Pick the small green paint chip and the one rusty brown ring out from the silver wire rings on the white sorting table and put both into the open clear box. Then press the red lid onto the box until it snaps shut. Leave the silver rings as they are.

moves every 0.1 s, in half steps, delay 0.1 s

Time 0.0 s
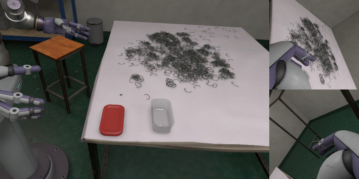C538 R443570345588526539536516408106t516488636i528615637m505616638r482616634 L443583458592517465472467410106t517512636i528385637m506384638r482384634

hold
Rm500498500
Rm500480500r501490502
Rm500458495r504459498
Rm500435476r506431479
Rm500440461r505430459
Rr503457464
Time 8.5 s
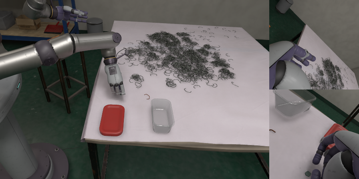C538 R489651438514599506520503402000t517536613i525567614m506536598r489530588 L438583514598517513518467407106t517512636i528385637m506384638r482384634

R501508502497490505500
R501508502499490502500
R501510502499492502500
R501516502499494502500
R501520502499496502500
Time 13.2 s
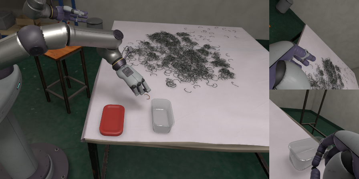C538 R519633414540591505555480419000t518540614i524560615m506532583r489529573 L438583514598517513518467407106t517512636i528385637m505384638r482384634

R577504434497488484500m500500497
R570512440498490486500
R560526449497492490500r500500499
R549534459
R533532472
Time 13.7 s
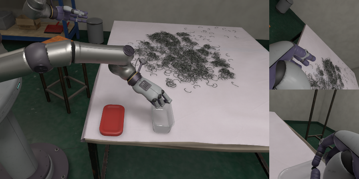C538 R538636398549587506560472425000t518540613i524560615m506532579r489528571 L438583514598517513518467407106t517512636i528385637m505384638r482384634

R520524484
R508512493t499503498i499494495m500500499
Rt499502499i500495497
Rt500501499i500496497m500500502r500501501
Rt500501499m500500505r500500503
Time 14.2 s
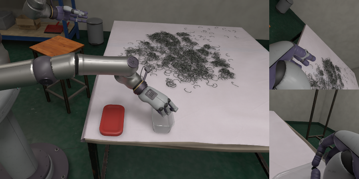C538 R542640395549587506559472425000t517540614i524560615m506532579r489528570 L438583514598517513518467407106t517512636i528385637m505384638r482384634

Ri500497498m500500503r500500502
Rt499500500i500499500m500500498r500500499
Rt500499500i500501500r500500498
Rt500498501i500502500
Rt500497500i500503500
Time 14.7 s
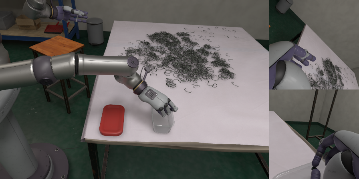C538 R542640395549587507559472425000t517539614i524560615m505532579r489528571 L438583514598517513518467407106t517512636i528385637m506384638r482384634

Rt500495501i501507500m500501508r500500507
Rt500497499i500505499m500502510r500501512
Rt500499499m500502510r500501512
Rm500503510r500502510
Rm500503509r500502506
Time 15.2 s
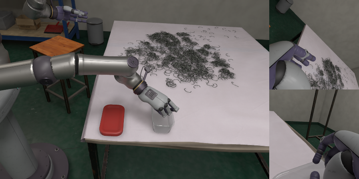C538 R542640395549587506559472425000t517535613i524566614m506534589r489529582 L438583514598517513518467407106t517512636i528385637m506384638r482384634

R501494502m500502508r500501504
R496478509r500501502
R487466520502494499500
R471470537507484502500
R458484548510476505500
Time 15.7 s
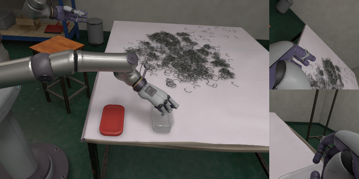C538 R540635398549587509562473426000t517535613i524566614m505536598r489531588 L438583514598517513518467407106t517512636i528385637m506384638r482384634

R448502552512470507500
R445516553514468506500
R441522556515466508500
R443530556512468507500
R447542553512474505500
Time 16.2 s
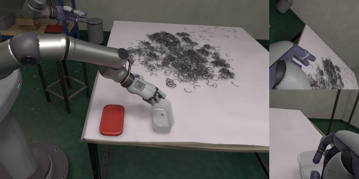C538 R525638414539587531581484444000t517536613i524566614m506536598r489531588 L438583514598517513518467407106t517512636i528385637m505384638r482384634

R454548549510480505500
R468542532
R482530518
R494516508
hold
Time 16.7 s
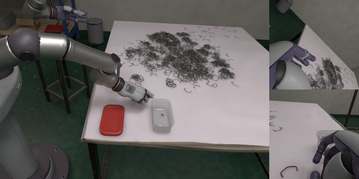C538 R516648424532586540588489453000t517535613i524566614m506536598r489531588 L438583514598517513518467407106t517512636i528385637m506384638r482384634

R500500500
hold
R503500503499498502500
R514504513498498507500
R525510522495500512500
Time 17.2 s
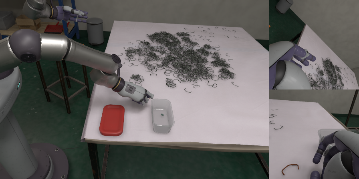C538 R517648425530587539588490454000t517535613i524566614m505536598r489531588 L438583514598517513518467407106t517512636i528385637m505384638r482384634

R537514533493500519500
R543514540493500521500
R533516536494498516500
R525516528496498514500
R524516524497498511500
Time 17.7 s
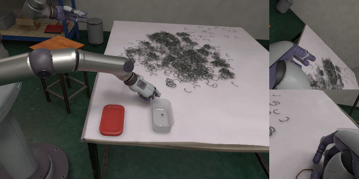C538 R525652433515593534589502454000t517535613i524566614m506536598r489531588 L438583514598517513518467407106t517512636i528385637m505384638r482384634

R518522518498498507500
R509526508499498502500
R505520503
hold
hold
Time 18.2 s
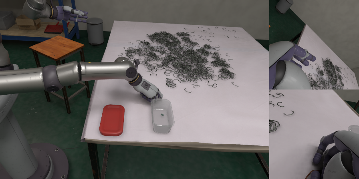C538 R527657436511594533589505455000t517536612i524566614m505536598r489531588 L438583514598517513518467407106t517512636i528385637m505384638r482384634

R496504499499500502500t500501500i500499500
R490502501495500504500t500505500i500496500
R482502503491500505500
R476502505488500508500i500496501
R473502506486500508500i500496501
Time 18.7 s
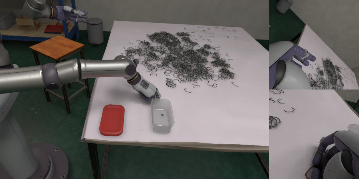C538 R523657436507596527589506455000t517541612i524562614m506536598r489531588 L438583514598517513518467407106t517512636i528385637m506384638r482384634

R471502506486500508500t500501501i500496501
R472502504486500510500t500501501i500496501
R474502505486500510500t500503501i500496501
R480502504490500507500t500503500
R486502502493500504500t500503500
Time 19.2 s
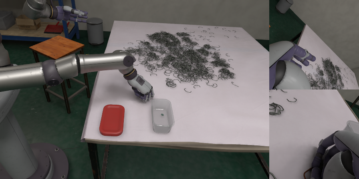C538 R516657437500599516589507454000t517543613i523556614m506536598r489531588 L438583514598517513518467407106t517512636i528385637m505384638r482384634

R492502500
Rt500503500
hold
Rt500500498i500498498m500500499
R500500500t501502497i500496497m500498495r500499495
R500494500
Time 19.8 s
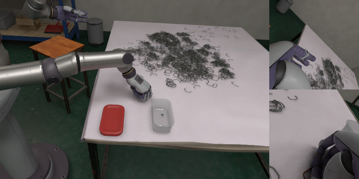C538 R515657437499599514588507454000t517544613i523556614m506536598r489531588 L438583514598517513518467407106t517512636i528385637m505384638r482384634

R502486499m500498495r500499495
R500480500m500498495r500499495
R500478500m500498495r500499495
R499476498m500498495r500499495
R498476499m500499495r500499495
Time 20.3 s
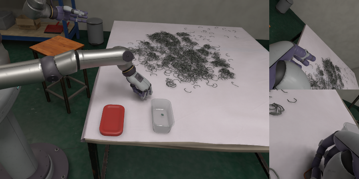C538 R515653437499599514588507454000t517543612i523555614m506533590r489529579 L438583514598517513518467407106t517512636i528385637m506384638r482384634

R496478499m500499495r500499495
R498486499r500500495
Rm500500497
R500500500m500501497
hold
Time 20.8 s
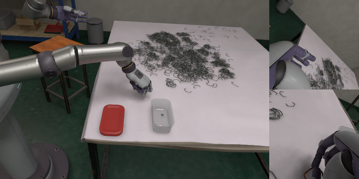C538 R515649437499599514588507454000t517543612i523555614m505532582r489529572 L438583514598517513518467407106t517512636i528385637m506384638r482384634

R500498500
R503490497501504496500
R504478493500508492500
R507466488500512485500
R511456482500516479500
R516452470502518477500
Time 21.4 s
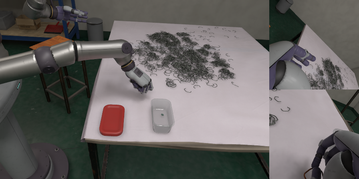C538 R516643435509599514585500448000t517543612i523555614m506532582r489529572 L438583514598517513518467407106t517512636i528385637m506384638r482384634

R523454458501520475500
R535464440499520475500
R543476427499520475500
R549486417500520477500
R549492417500518479500
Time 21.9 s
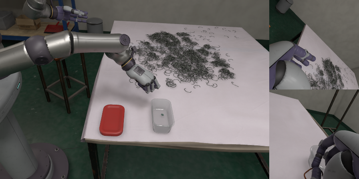C538 R526634419533594511572482433000t517543612i523555614m505532582r489529572 L438583514598517513518467407106t517512636i528385637m506384638r482384634

R551500417500516479500
R548506420501514481500
R542520430500510485500
R534532444500506492500
R523532464499504496500
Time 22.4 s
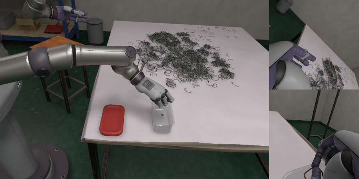C538 R540635399548587507560473425000t517543612i523555614m505532582r489529572 L438583514598517513518467407106t517512636i528385637m506384638r482384634

R514528475
R506516492
hold
hold
hold
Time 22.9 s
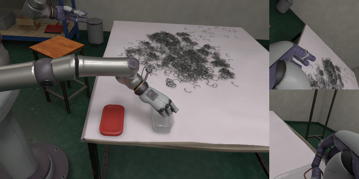C538 R542640394549587506559472424000t517543612i523555614m505532582r489529572 L438583514598517513518467407106t517512636i528385637m506384638r482384634

Rt500501499i500500499m500500505r500500504
Rt500500499i500502500m500502509r500501509
Rt500496502i500505500m500503510r500502510
Rt500491501i501510501m500503510r500502509
R499500498t500489501i501512501m500502508r500501507
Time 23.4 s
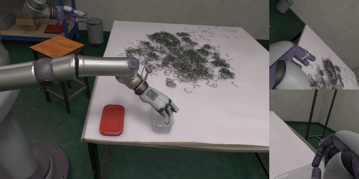C538 R542640394549587506559472424000t517540613i524560614m505535592r489530582 L438583514598517513518467407106t517512636i528385637m505384638r482384634

Rt500493499i501509500m500501506r500500505
hold
Rr500500502
R498498501
R492484500
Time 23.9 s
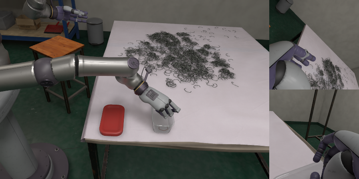C538 R542640394549587506559472424003t517533612i525569614m505536598r489530588 L438583514598517513518467407106t517512636i528385637m505384638r482384634

R483468499500498500500
R461458495499494502500
R440462492497488505500
R418474490494478508500
R403490488491470511500
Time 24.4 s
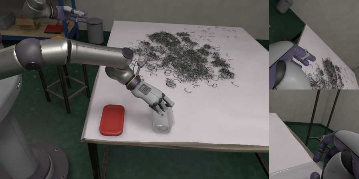C538 R529631393547588509567471431003t517533612i525569614m506536598r489530588 L438583514598517513518467407106t517512636i528385637m505384638r482384634

R394500487489468513500
R394502487489468513500
R394502487491470513500
R396502486491468513500
R396502486489468513500
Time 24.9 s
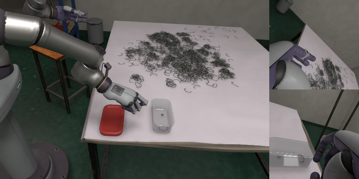C538 R501631389535593512586473457003t517533612i525569614m506536598r489530588 L438583514598517513518467407106t517512636i528385637m505384638r482384634

R396502486489468513500
R403502488491470513500
R416502489491474511500
R435504492492480509500
R457502496495486506500
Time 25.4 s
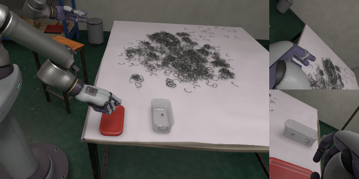C538 R476632386523597511596479483003t517533612i525569614m506536598r489530588 L438583514598517513518467407106t517512636i528385637m506384638r482384634

R479502498
hold
R499502498501500502500
hold
R500500500
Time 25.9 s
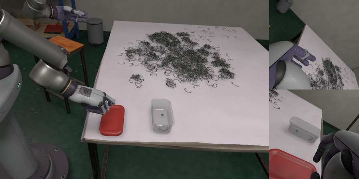C538 R473632385521597511597481486003t517533612i525569614m506536598r489530588 L438583514598517513518467407106t517512636i528385637m505384638r482384634

hold
Rt501498505i500503507
Rt503488517i501516520
Rt502473523i502533524
Rt492461518i503538516
Rt497470508i502526505
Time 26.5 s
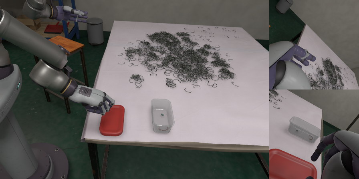C538 R473632386521597511597481485033t520515633i526592637m506536598r489530588 L438583514598517513518467407106t517512636i528385637m505384638r482384634

Rt500480500
Rt503492498i501506498
hold
Ri500503499
R505504503501500502500t499500500
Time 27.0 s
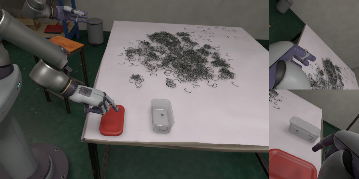C538 R473632386521597511597481485071t517488635i528614637m506536598r489530588 L438583514598517513518467407106t517512636i528385637m506384638r482384634

R515514510502502508500t500499500
R528528519504504513500
R543540527507504519500
R546550528507504519500
R535556521506504513500t499501500
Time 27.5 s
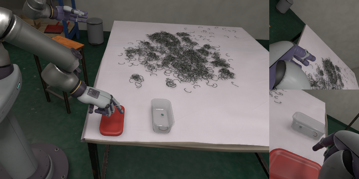C538 R480639390510598514598492482072t517487635i528614637m505536598r489530588 L438583514598517513518467407106t517512636i528385637m506384638r482384634

R520554513504502507500
R508544506
R502528501502500499500
R500514500
hold
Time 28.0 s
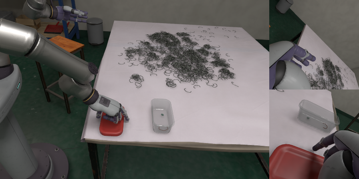C538 R483650393505598517598498481070t516488635i528614637m506536598r489530588 L438583514598517513518467407106t517512636i528385637m505384638r482384634

hold
hold
Rt501506501i500496501
Rt500510501i499492501
Rt500509501i499492501
Rt500507500i500494500
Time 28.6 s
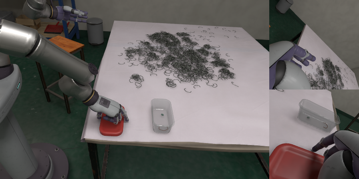C538 R483651393506598517598498481061t517495637i528609638m505536598r489530588 L438583514598517513518467407106t517512636i528385637m506384638r482384634

Rt500504501i500497501
Rt501515502i499487502m500499497r500499497
Rt501524502i498475503m500498495r500498495
Rt502529500i498471501m500498495
Ri498471501m500498495r500499495
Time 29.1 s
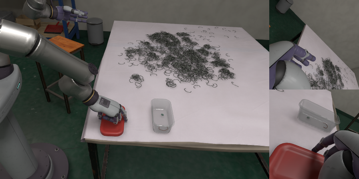C538 R483650393506598517598498481056t516498637i528606639m505534594r489529584 L438583514598517513518467407106t517512636i528385637m505384638r482384634

Rm500498495r500499495
Ri498472501m500498495r500499495
Ri498472501m500498495r500499495
Rm500499495r500499495
Rm500499495r500499495
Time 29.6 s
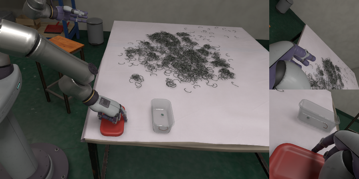C538 R483650393506598517598497481054t515498637i528606639m506532586r489527577 L438583514598517513518467407106t517512636i528385637m506384638r482384634

R500500500m500499495r500500495
R500488500
R500472500t504529501m500500497r500501497
R504454501
R510442499m500501498
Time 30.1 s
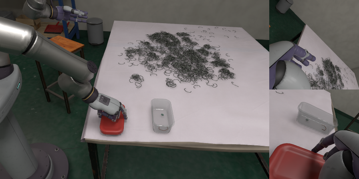C538 R484645393506598517598498481054t515498637i528606639m506531581r489528571 L438583514598517513518467407106t517512636i528385637m505384638r482384634

R525436499503500495500
R541442499504500493500
R558452498505498490500
R570464497507498490500
R572472496507498488500
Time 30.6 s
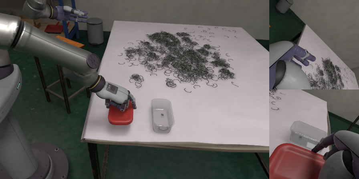C538 R496630393512597520598492481054t516498637i528606639m505532579r489528571 L438583514598517513518467407106t517512636i528385637m505384638r482384634

R565476496507500488500
R551480498505500490500
R535488498504500493500
R519492501
R508498500
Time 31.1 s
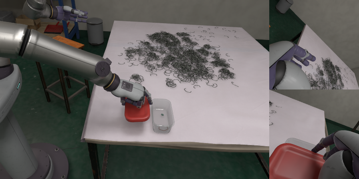C538 R509626393519595524597486481054t516498637i528606639m505532579r489528571 L438583514598517513518467407106t517512636i528385637m506384638r482384634

hold
hold
R512502499
R529504498
R544508495
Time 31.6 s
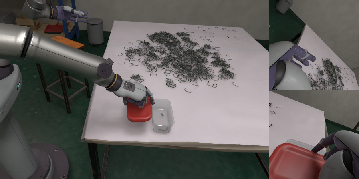C538 R512626392519595524597486481054t516498637i528606639m506532579r489528571 L438583514598517513518467407106t517512636i528385637m506384638r482384634

R558510494
R565514494
R563514494
R549518496
R533520499501500498500
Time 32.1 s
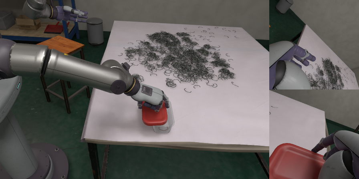C538 R527630391518595524597486481054t516498637i528606639m505532579r489528571 L438583514598517513518467407106t517512636i528385637m505384638r482384634

R519518501
R512514499
R516508499t505529500m500500499
R520506498
R521502500
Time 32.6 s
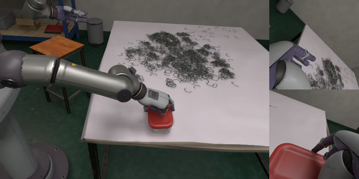C538 R532633391519595525597485481054t517498637i528606639m506532579r489528571 L438583514598517513518467407106t517512636i528385637m506384638r482384634

R519500501
R515500508
R509500518
R507500523
R508500521498500501500
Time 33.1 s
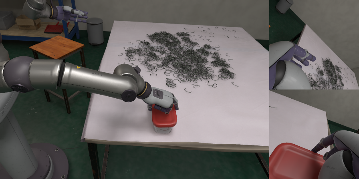C538 R536634394519595525597485481054t517498637i528606639m506532579r489528571 L438583514598517513518467407106t517512636i528385637m506384638r482384634

R508504514495500504500
R507508508492502507500t502529500
R506510505490502509500
R504508505492500509500
R503506503495500506500
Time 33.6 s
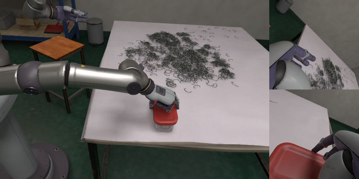C538 R537635397513597518598490481054t517498637i528606639m506532579r489528571 L438583514598517513518467407106t517512636i528385637m505384638r482384634

hold
R500500500
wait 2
Rt502521501i498479501
Rt501507501i500493501
Rt500499500i500501500
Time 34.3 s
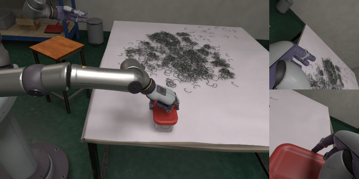C538 R537636397513598517598491481055t516497637i528607638m505532579r489528571 L438583514598517513518467407106t517512636i528385637m506384638r482384634

Rt500499500i500501500
Rt500499500i500502500
Rt500498500i500502500
Rt500495500i500504500m500500503r500500503
Rt500492499i500504499m500502510r500501510
Rm500502513
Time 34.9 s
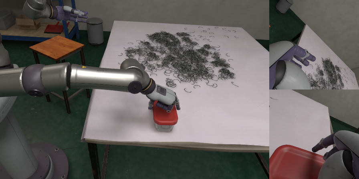C538 R537636397513598518598491481065t516491636i528612638m505532582r489528574 L438583514598517513518467407106t517512636i528385637m506384638r482384634

Rm500502513r500502510
Ri500501500m500503510r500502509
Rm500503507
hold
Rr500501502
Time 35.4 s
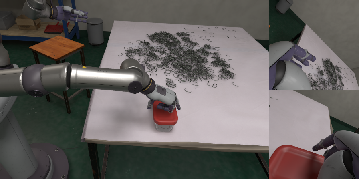C538 R537636397513598518598491481071t516488636i528614638m505536598r489531588 L438583514598517513518467407106t517512636i528385637m506384638r482384634

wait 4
Rm500500501
hold
hold
R496482499
R490464501498500501500
R478452517496498499500
R466458535492496500500
